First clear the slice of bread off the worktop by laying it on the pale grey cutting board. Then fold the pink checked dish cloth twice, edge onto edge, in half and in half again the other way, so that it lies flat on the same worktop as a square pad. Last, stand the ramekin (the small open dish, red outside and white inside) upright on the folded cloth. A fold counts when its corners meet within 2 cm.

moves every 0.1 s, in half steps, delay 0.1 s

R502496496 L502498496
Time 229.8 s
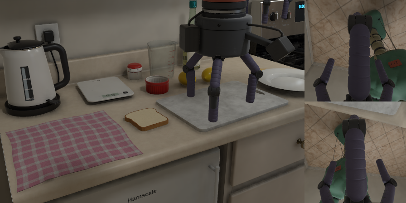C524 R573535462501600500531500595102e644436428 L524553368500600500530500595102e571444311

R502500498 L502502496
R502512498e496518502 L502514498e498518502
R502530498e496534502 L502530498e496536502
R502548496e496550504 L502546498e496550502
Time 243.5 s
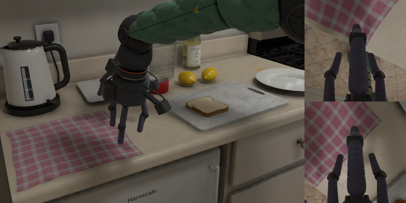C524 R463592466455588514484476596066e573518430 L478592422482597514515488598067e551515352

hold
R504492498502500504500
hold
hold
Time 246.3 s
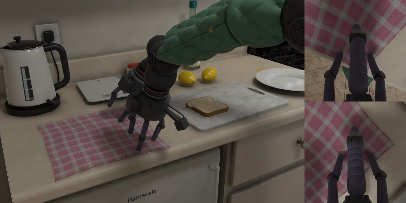C524 R474606478450585517487473595065e579518438 L492605435475595519515484598065e556517358

R581506529494500483500 L583512529498500496497
R574506526496500485500 L580510527498500496509
R560506520495500487500 L568508521498500496500
R547504513497500490500 L552508518498500496500
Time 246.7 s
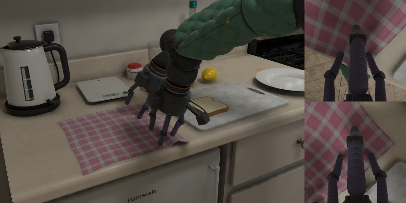C524 R489606484457589514484477596066e587511444 L506606441476596518515486598062e563512362

R529504507 L533508508
R516504500 L518506502
hold
hold
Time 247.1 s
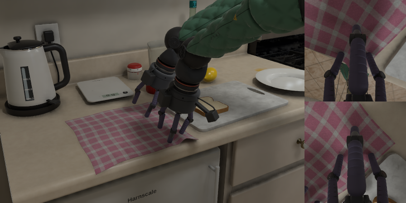C524 R492606485460590514484478596066e588510444 L510606443477596517515486598064e564511363

hold
hold
hold
R502484496500498498500 L503486494
R498466496502496496497 L501466492500502498495
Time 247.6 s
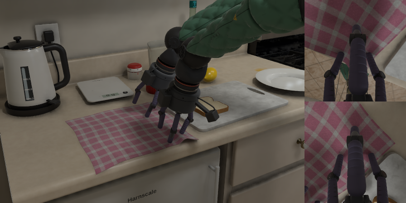C524 R492606485460591514484478596066e588510445 L510606443477596517515486598064e564511363

R490450495511486493497 L498446486500506500500
R485446492519476490507 L494434477500510500500
R483452492524470486500 L493442467498512500506
R483460492526468487493 L492452465498512498490
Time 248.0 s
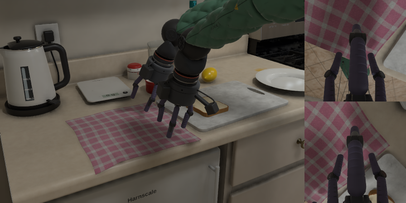C524 R490598485463591516473473592063e587507442 L509597441478596518519486597062e564504359

R481468494526466487500 L491462469498512498494
R481474494526466485490 L491468471498512498500
R479480494526468485500 L491472471498514500500
R479484494526468485500 L491476469498514500500
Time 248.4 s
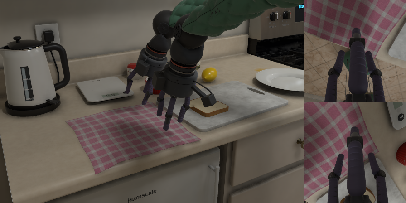C524 R486593484467592523452463579058e583508438 L507591435481596518526487596053e563500354

R478488496526468487500 L489478467500512498500
R478492496526468487493 L487478468500512498490
R478492496526468487500 L485480468498512498500
R479492494526466487500 L487482472498514500500
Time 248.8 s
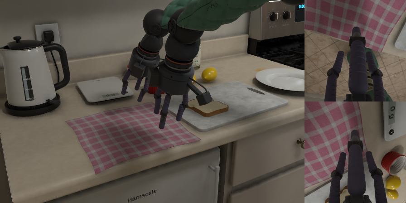C524 R482592484470590531434457561046e579511435 L505588430483597520534487593056e562497350

R479490494528466487500 L489484471498512500500
R481492492528468485494 L493486471498512500494
R481490492526468485500 L493484469498512498500
R481492490526468485500 L493482471500514498500
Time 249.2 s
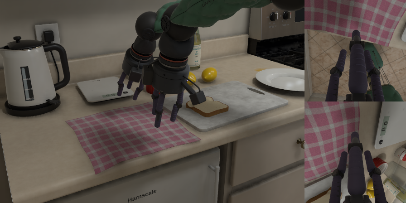C524 R477591483471587539419455538040e576513432 L503585425485597520541488590040e561495346

R481490494526468487500 L491482471500512500500
R479490492526466487490 L491482469500512500490
R479490494526466487500 L491482469498512500500
R477488493528466487500 L491482469498514498500
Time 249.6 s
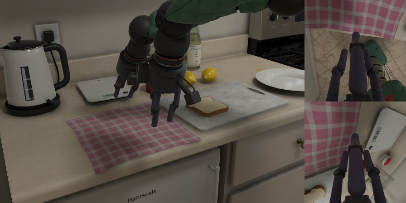C524 R473590482470584546411459517033e574515430 L501583421487597520547488587033e560493343

R477490491528468487500 L491484469498514498500
R477490491526470487500 L489484471498512498500
R485492492517480492500 L492486479500508500500
hold
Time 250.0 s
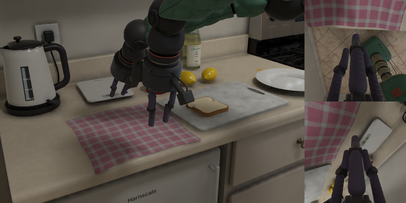C524 R468588481467578553406467489030e571517427 L499580416490597520555488583030e559491339

hold
hold
R502496498500500500500
hold
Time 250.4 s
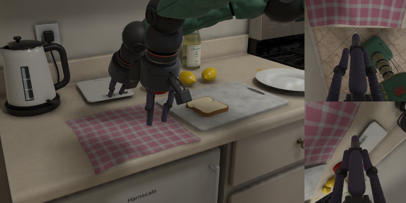C524 R467588481466577554406468487030e571517427 L499580415490597521556488582030e559491339

hold
R504494496
hold
hold
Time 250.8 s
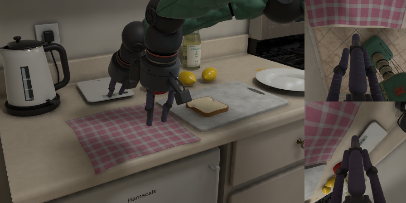C524 R467588481466577554406468487030e571517427 L499580415490597521556488582030e559491339

hold
L500498498
hold
hold
hold
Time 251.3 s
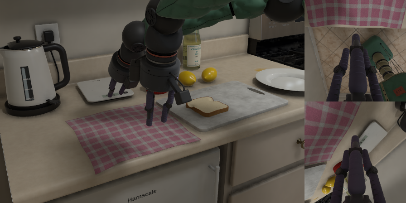C524 R467588481466577554406468487030e571517427 L499580415490597521556488582030e559491339

R495514508506500503500 L494526519508500505500
R486530517511500507500 L484556540515500508500
R479546524517500510500 L478582556521498510500
R475548526517500512500 L474584556521498510500
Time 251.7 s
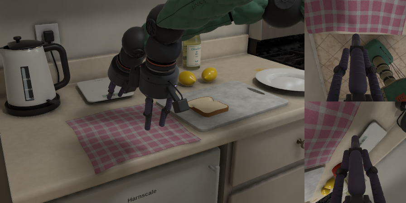C524 R465593484464573558407466485030e570523426 L496588421486595527556485581030e556496342

R482548520513500509500 L482582540517498510500
R489550511509500507500 L487576527511500507500
R498548504 L495564512
R500542496502500500492 L500552502504500502492
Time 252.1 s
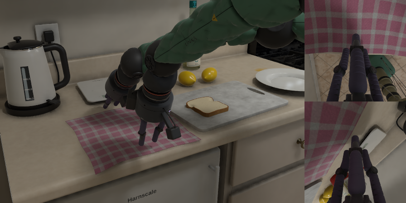C524 R462603487461568562409463483030e568534426 L493603427483592534556481580030e553506346

R504524496 L502530496
R507512493500500500490 L505514494502500500484
R509514493 L507514493
R507514495500500500490 L507514491498500498490
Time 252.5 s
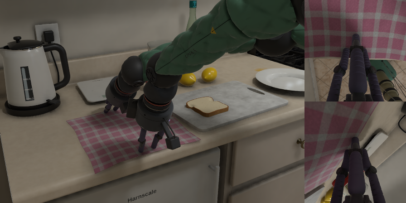C524 R462605487460567562409462483019e567536426 L493605427481591536556480580030e553507346

R506512497500500498490 L509516489498500498490
R506512497 L509514489498500498490
R506510497498500498497 L509512493498500500495
hold
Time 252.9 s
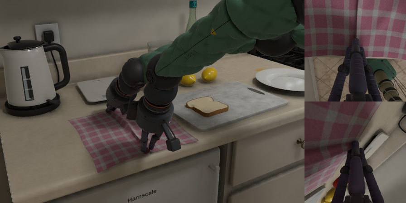C524 R462606487460567563409462482006e567536426 L493605426481592536556480580016e553507345

L509512495498500498492
L506510497498500498495
hold
R506508497500500498490
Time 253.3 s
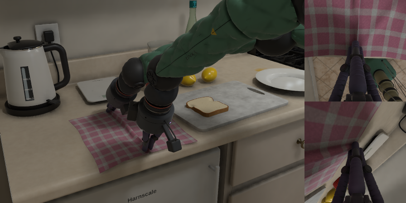C524 R462606487460567562409462483006e567536426 L493606426482592536556480580004e553507345

hold
hold
R506500499 L507500495
R506486499 L507484495
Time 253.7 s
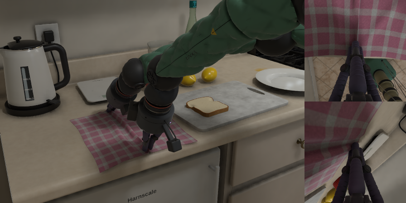C524 R462606486460567563409463482003e567536426 L493606426482592535556480581004e553507345

R506466499 L506462497
R504440496 L506434499
R505436494 L504432498
R505458494 L504456498
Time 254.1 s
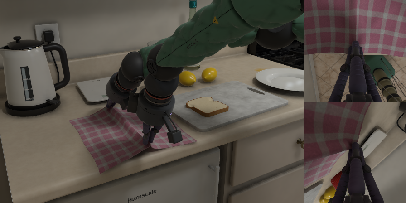C524 R462600487461568562409463483003e568532426 L494599426482592535556480581003e554504344

L502482498
hold
R502496498
hold
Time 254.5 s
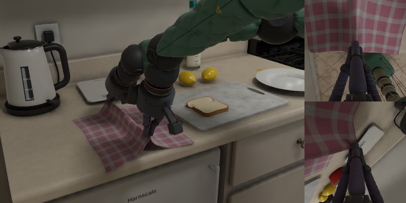C524 R462597487461568562409463483003e568529426 L494596426482592535556480581003e555501344

hold
hold
hold
hold
R504452498500502502500 L499452494500504504500
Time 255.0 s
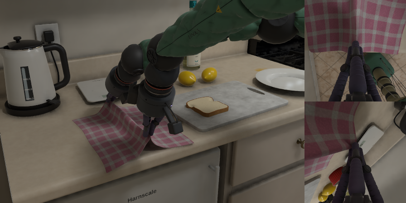C524 R463597486461568562409463483003e569529426 L494596426482592535556480581003e555501344

R508412499498506504500 L495408491499506506500
R518378502497512506500 L491374491497512510500
R530382503495518506500 L489380491495516512500
R537400508493524507500 L477404491492526517500
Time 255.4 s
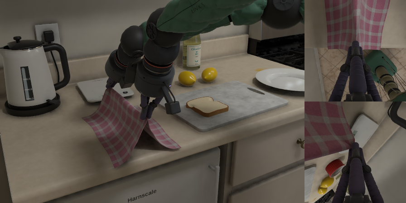C524 R465580487463567564409460489003e571518426 L493578425480592535562485577003e558493341

R541422512491532509500 L463426490490532521500
R545444511491536511500 L457446491490536523500
R548458507491538511500 L455458491489536525500
R550466503491538511500 L460470494491536525500
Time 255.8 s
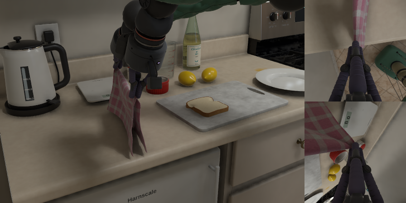C524 R472569490471569567412454510003e574510426 L485567424475591534578499563003e558492340

R550472503491538511500 L462476496491536527500
R550480503491538511500 L462484498493536527500
R548486503491538511500 L460488500493536527500
R548490499493538511500 L458492502493536527500
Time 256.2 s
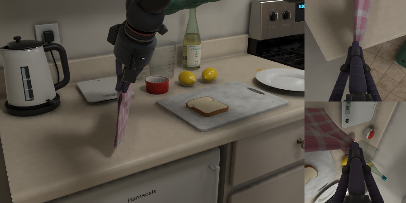C524 R481565491482571568420449533003e577506427 L478564424468588536589515543003e557493340

R549492495493538511500 L455496505495536530500
R549494489495538512500 L457496509497534532500
R550494485495540512500e500490500 L458494514497534532500
R550496481495540512500 L460496516499532532500
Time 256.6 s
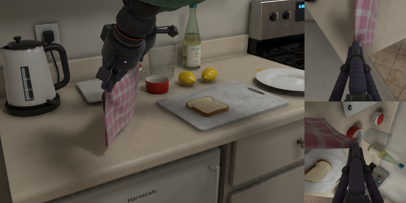C524 R490565490493573568435445552003e579503427 L470564426460582541592533522003e555496341

R550498481497540512500 L462500518500532534500
R548498479497540510500 L461500522502530534500
R547498477499542510500 L461500526504530535500
R545496471499542510500 L461500530506530535500
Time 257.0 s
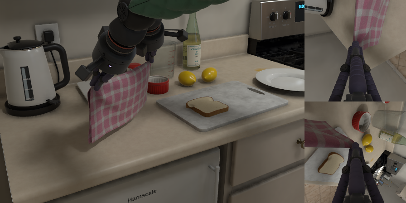C524 R499565487505574567454442567003e580500426 L463565431453573549586552505003e553500341

R544498466499542510500 L463500530509530533500
R542500464499542510500 L466500533511530531500
R540502464497542508500 L470500535513530530500
R536502464497542508500 L470502537515528528500
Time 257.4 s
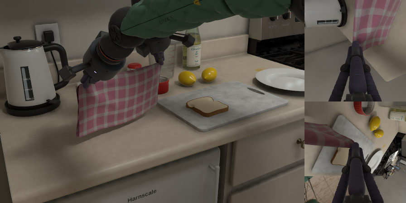C524 R506566481517575563477441577003e580499425 L456566437451561562574567492003e549507342

R534500461497540508500 L470500537515528528500
R527498469499532506500 L475498528514522522500
R518496480500520502500 L486494515
L496494504505504507500
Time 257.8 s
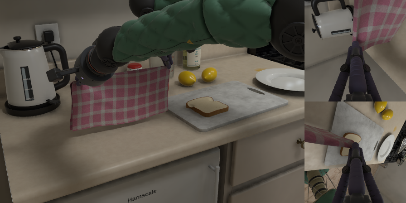C524 R511566476526577559494441580003e580499424 L452567443453550572563576488003e547515344

hold
hold
hold
hold
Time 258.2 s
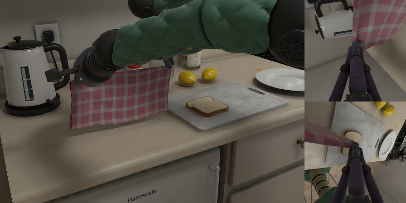C524 R511566475527577558496441581003e579500423 L451567444453549574562578488003e546517344

R514518477500500498500 L511514475497506494500
R527538455498502496500 L521536456491512487500
R535552435499502492500 L531550435486516478500
R536554429499504490500 L538554428484518476500
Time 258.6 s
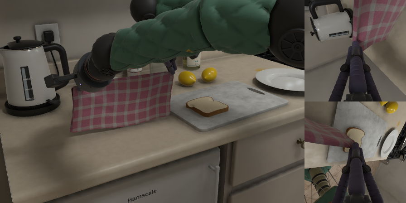C524 R515572469529577557495442581003e580499422 L454572438460555574566573481003e545516341

R537560432497504488500 L540558426483518474500
R539564436497504488500 L540566430483516474500
R539568440497504488500 L537566434483516474500
R534570441497504490500 L535568435483514474500
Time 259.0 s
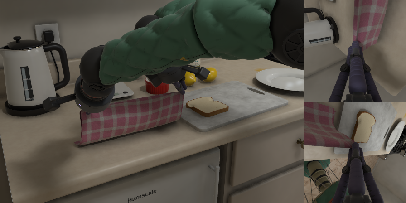C524 R520582459535575556493443582003e579500420 L459582427475565571572562469003e543515336

R530568441495504489500 L535568437485514474500
R526566442495504489500 L534568441484512476500
R524560446497502492500 L530562445486510478500
R523556454497502492500 L525556450488508483500
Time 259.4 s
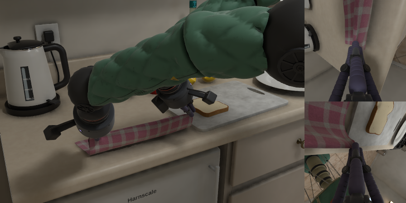C524 R525596447542574553491445583003e575506416 L465596416492575566578546457003e540520331

R522548462 L523550458489506487500
R519542470496502496517 L518540468493504491517
R514526481 L512526479
hold
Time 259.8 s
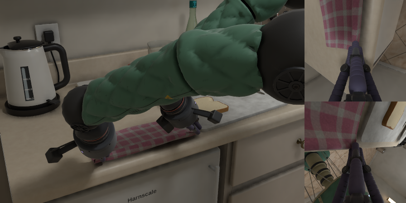C524 R528604442544573552490447584003e573509415 L468604410499578562579539453003e538522330

R502500498500500500500
hold
hold
hold
hold
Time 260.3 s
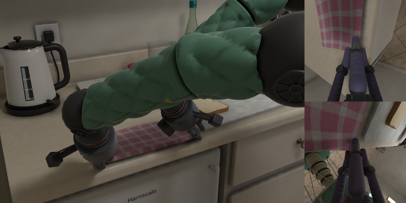C524 R529605441545573551490447584020e573510414 L468605409499579562579538452020e538523329

hold
hold
R502498502 L504496500
R502500502
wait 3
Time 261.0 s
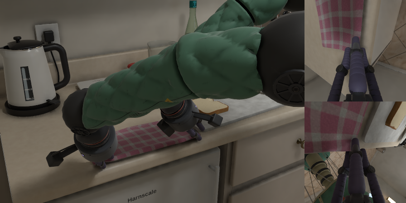C524 R528605442545573551490447584020e573510414 L468605409499579562579538452020e538523329

R498466500500496500500 L504470498
R492440499498492500500 L506446501498498498500
R479432504492480499500 L508438501498494498500
R471446509488468497500 L512450499499488494500
R462462514487460495500 L512464499499486494500
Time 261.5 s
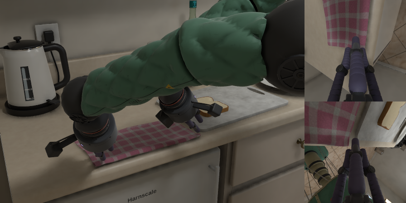C524 R527598442542574552485448584020e575505414 L469598410499579561580537453020e539518329

R458468514487456495500 L512466501499484492500
R460474514485456494500 L516470504499482492500
R462476514484456496504 L518470504497480492500
R460478516484458496500 L522474504497476490500
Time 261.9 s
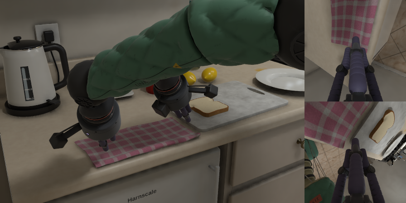C524 R519592445531578555462457582020e577501414 L471592410497579561586533461020e541512328

R460482516486456497500 L524476505497472488500
R458488514486456497500 L526482505498468486500
R460490514486456497500 L526484505496466483504
R459490512484458496500 L528486505496464483500
